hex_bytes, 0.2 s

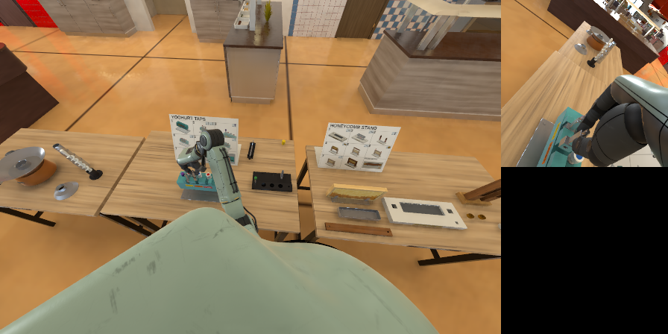R -270 662 435, -3 100 1, -98 -3 21, 0, tips 20 45 148, 22 70 149, 8 54 76, -14 52 67. Base. Head 53 55. Camera 902, 0 82 57, 100 0 0

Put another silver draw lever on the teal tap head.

81882486F7F880974DFFF800800800800800800800800800800800800800800800800800
